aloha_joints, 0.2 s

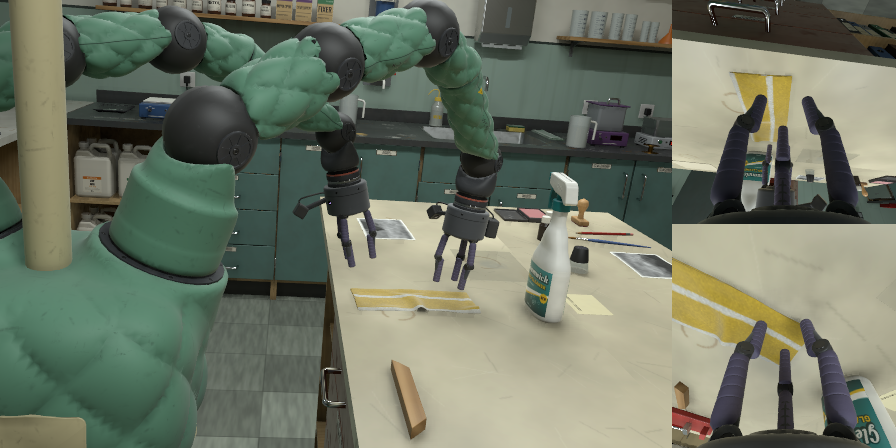R joints 50 44 3 74 -13 51 78, 417 -623 37, -4 12 -99, 86 -49 -10, 45. L joints -52 81 6 51 -2 48 -3, 415 -428 76, -5 -24 -97, 83 53 -17, 47. Torso joints 353. Camera -775 -280 498, 95 -8 -29, -6 -100 7
[-0.903, 1.420, 0.101, 0.890, -0.041, 0.839, -0.044, 0.47, 0.869, 0.774, 0.059, 1.284, -0.232, 0.886, 1.366, 0.44, 0.353]

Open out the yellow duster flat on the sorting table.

[-0.921, 1.488, 0.084, 0.822, -0.026, 0.835, -0.095, 0.47, 0.869, 0.773, 0.060, 1.284, -0.232, 0.885, 1.366, 0.44, 0.353]
